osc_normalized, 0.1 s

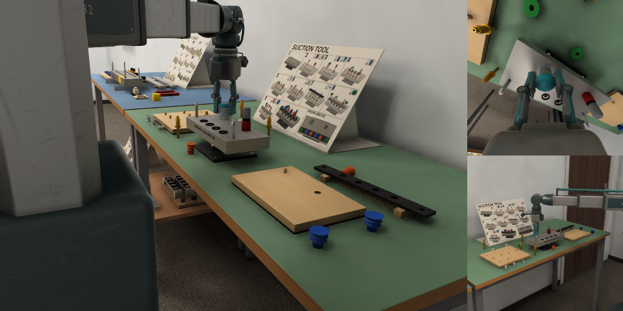R 554 -533 901, 0 0 -100, -80 -61 0, 33. Base. Camera -391 -134 1109, 86 -39 -32, -41 -91 2

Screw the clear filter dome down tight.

[0.000, 0.000, 0.000, 0.000, 0.000, -0.330, 0.51, 0.000, 0.000, 0.000]
